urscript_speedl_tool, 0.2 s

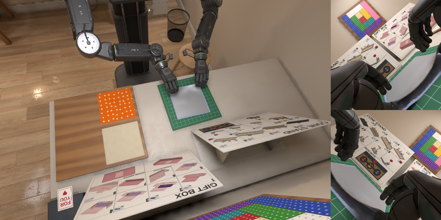R 92 745 441, 28 83 -49, 41 -56 -72, 21, tips 12 23 104, 18 56 105, 3 56 105, -11 56 102, -23 58 92. L 211 745 481, 1 83 -56, 0 56 83, 21, tips 12 -23 105, 17 -57 105, 4 -56 106, -11 -57 102, -23 -58 92. Base. Camera 1633, 6 91 40, 100 -6 0

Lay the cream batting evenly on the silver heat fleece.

speedl(in_tool([0.008, -0.017, -0.013, 0.00, 0.00, 0.00]), a=5) # right
rq_move(186) # right
set_thumb([0.000, 0.000, 0.000]) # right
set_index([0.000, 0.000, 0.000]) # right
set_middle([0.000, 0.000, 0.000]) # right
set_ring([0.000, 0.000, 0.000]) # right
set_little([0.000, 0.000, 0.000]) # right
speedl(in_tool([0.002, 0.019, -0.014, 0.00, 0.00, 0.00]), a=5) # left
rq_move(187) # left
set_thumb([0.000, 0.000, 0.000]) # left
set_index([0.000, 0.000, 0.000]) # left
set_middle([0.000, 0.000, 0.000]) # left
set_ring([0.000, 0.000, 0.000]) # left
set_little([0.000, 0.000, 0.000]) # left
set_base([0.000, 0.000, 0.00])
